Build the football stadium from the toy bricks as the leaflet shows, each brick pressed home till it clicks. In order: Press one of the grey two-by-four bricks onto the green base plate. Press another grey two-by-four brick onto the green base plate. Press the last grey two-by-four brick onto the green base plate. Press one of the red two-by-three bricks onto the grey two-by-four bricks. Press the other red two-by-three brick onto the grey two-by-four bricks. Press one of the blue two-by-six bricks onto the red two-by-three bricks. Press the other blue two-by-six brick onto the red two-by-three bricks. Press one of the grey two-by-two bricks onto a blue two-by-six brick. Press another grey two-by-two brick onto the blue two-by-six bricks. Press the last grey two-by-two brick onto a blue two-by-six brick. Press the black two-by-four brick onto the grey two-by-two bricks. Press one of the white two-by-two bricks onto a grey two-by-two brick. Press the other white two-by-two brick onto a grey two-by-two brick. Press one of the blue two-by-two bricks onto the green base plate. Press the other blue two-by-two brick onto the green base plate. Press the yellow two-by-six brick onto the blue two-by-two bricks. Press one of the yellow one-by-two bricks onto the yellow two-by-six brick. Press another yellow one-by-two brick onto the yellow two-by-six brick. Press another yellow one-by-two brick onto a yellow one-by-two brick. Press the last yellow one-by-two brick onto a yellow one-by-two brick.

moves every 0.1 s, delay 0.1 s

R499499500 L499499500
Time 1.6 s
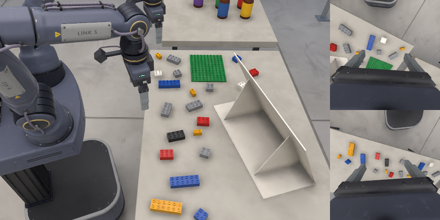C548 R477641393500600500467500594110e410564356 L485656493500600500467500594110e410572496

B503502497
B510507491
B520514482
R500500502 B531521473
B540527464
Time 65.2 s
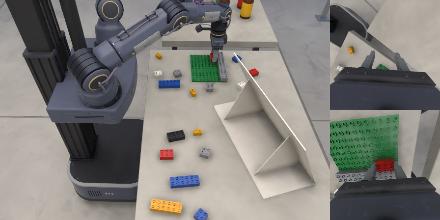C548 R555705519499600500501500600046e502620468 L514682556501600500584500555055e458569558

R498501498
hold
hold
R499500498
hold
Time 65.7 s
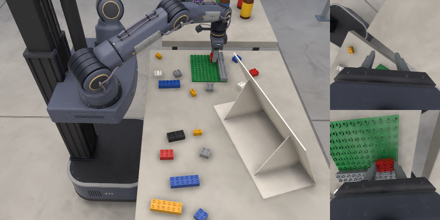C548 R554705519499600500501500600046e502619468 L514682556500600500584500555055e458569558

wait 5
R499500499
R499501499
R499502499
R499503499
R499504499
R499505499
R499506499
R499507499
hold
R499508499
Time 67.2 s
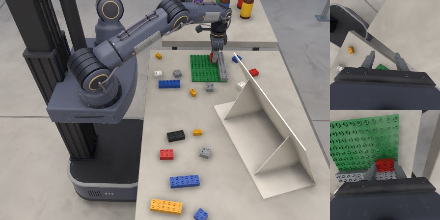C548 R554706519499600500501500600046e502619468 L514682556501600500584500555055e458569558

R499509499
R499510499
R499511499
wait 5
R498506499
R498504499
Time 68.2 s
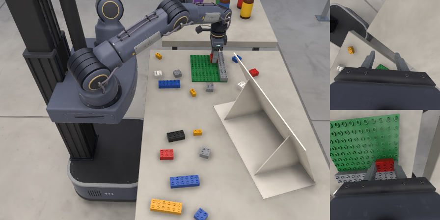C548 R554706519499600500501500600046e502620468 L514682556501600500584500555055e458569558

R498501499
R499499499500500500515
hold
hold
hold
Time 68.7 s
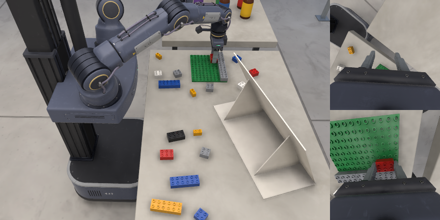C548 R554706519499600500501500600046e502619468 L514682556500600500584500555055e458569558

hold
hold
hold
hold
R499489499
R498479498500501500500
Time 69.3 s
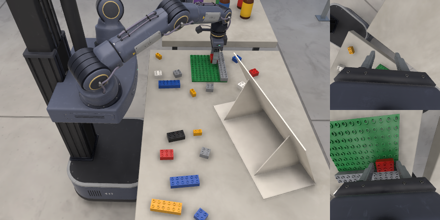C548 R554706518499600500501500600061e502619468 L514682556500600500584500555055e458569558

R492473489500504500500
R485476478500507500505
R480481469500509500500
R476490464500511500503
R475495461500512500500
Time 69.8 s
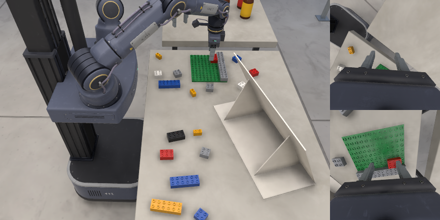C548 R548695509500600500512500599061e499604461 L514682556500600500584500555055e458569558

R474496460500513500500e490468474
R475496461499513500500
R475496461499513500500
R475496460500512500500
R476496461500512501504
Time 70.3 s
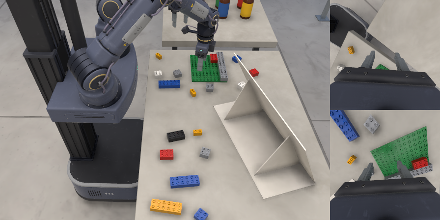C548 R535693489500600500535500594065e492587448 L514682556500600500584500555055e458569558

R476497460499513501503
R477498459499513500504
R479498458500513500500
R480498456500513500500
R483499457500513500500
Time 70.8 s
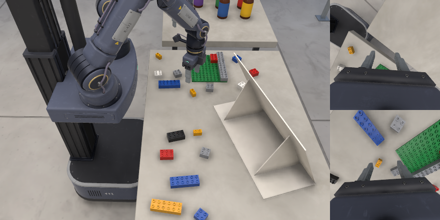C548 R524692468500600500556500583068e483576437 L514682556500600500584500555055e458569558

R485500456499514500500
R486500455499515500500
R486500456500514500500
R485500456500514500500
R486500457500514500504
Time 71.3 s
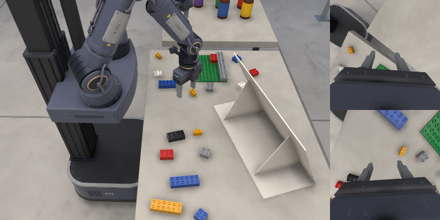C548 R517692447500600500573500568068e476570425 L514682556500600500584500555055e458569558

R486501456500514500500
R486501456500513501500
R487501457499514500500
R487501457499514500500
R486501456500514500500
